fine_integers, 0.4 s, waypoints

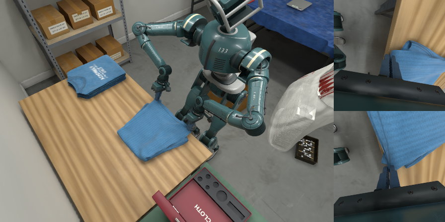R 367 -179 830, 34 0 -94, 94 -2 34, 5. L 368 122 827, 35 -1 -94, 94 0 35, 4. Base. Camera 904 539 1871, -40 -46 -80, -76 65 0
36687,-17864,82991,20505,20176,3625,502,36808,12206,82706,20239,20284,3565,353,0,0,0

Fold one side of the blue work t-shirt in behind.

38988,-17866,88404,20730,20373,3385,691,39452,12201,88118,20489,20513,3280,614,8,2,-1
